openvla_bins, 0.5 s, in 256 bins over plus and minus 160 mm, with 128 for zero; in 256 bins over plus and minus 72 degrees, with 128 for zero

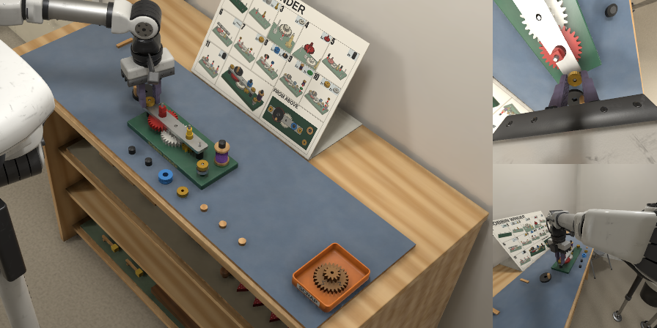R -225 -150 1738, -5 69 72, -88 30 -36, 23. Base. Camera 1235, 5 -69 -72

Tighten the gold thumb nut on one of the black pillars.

128 128 128 124 178 180 0 128 128 128
